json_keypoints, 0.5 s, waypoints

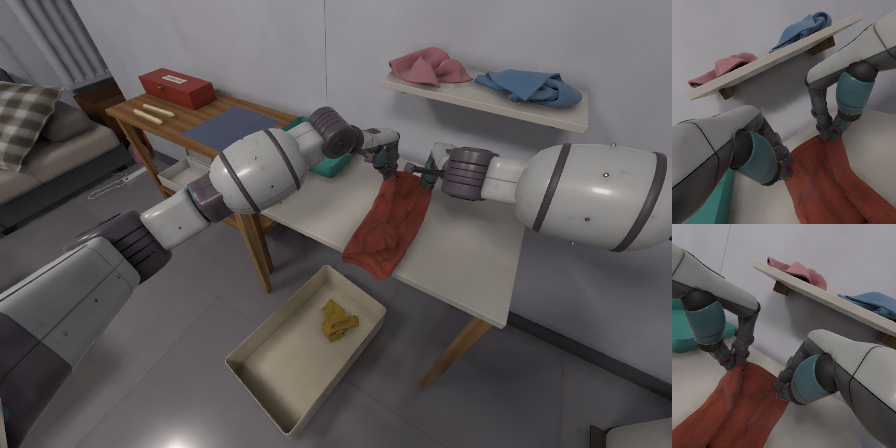R 839 -99 903, 33 12 -94, 94 -14 31, 0, tips 20 51 154, 30 62 155, 6 64 155. L 870 4 900, 19 -29 -94, -83 46 -32, 0, tips 21 -47 154, 30 -65 155, 6 -62 153. Base. Head 12 48. Camera 216 16 1381, 65 14 -74, 21 -98 0
{"right": {"points": [799.2, -114.2, 1014.9, 829.2, -97.9, 899.4, 848.0, -100.7, 905.6], "thumb": [19.9, 50.5, 154.5], "index": [29.9, 62.4, 154.9], "middle": [6.2, 64.2, 155.1]}, "left": {"points": [847.1, 38.7, 1012.9, 862.0, 8.2, 897.3, 878.6, -1.1, 903.6], "thumb": [21.0, -47.4, 154.3], "index": [29.7, -64.9, 155.5], "middle": [5.7, -61.9, 153.0]}, "base": [0.0, 0.0, 0.000], "head": [0.209, 0.837]}

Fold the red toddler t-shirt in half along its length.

{"right": {"points": [747.4, -96.1, 1017.4, 785.0, -82.8, 903.8, 803.3, -85.4, 911.3], "thumb": [22.1, 66.6, 149.0], "index": [29.2, 53.4, 151.9], "middle": [6.2, 59.2, 153.1]}, "left": {"points": [794.9, 55.9, 1015.7, 817.0, 22.6, 902.1, 833.1, 13.4, 909.6], "thumb": [22.5, -65.5, 148.3], "index": [28.9, -50.9, 150.8], "middle": [5.9, -60.2, 152.2]}, "head": [0.209, 0.838]}
